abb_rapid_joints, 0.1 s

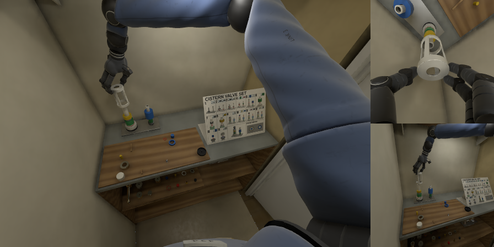R joints 109 10 -100 83 -61 11 30, 875 216 1157, 22 35 -91, -76 64 7, 58, tips 0 -41 176, 15 43 178, -15 36 177. Torso joints 721. Camera 139 -18 1540, 70 -14 -70, -19 -98 0
MoveAbsJ [108.7,10.0,-99.9,83.5,-61.4,11.4,30.0], vmax, fine, tool0;
g_MoveTo 57.9;
Set_thumb [0.0,-40.9,176.4];
Set_index [15.2,42.5,177.9];
Set_middle [-15.2,36.5,177.3];
Set_torso [721.5];

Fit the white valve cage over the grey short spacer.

MoveAbsJ [107.9,9.8,-100.2,83.3,-60.7,10.2,29.9], vmax, fine, tool0;
g_MoveTo 43.1;
Set_thumb [0.0,-27.4,173.9];
Set_index [15.2,28.4,175.7];
Set_middle [-15.2,29.8,176.2];
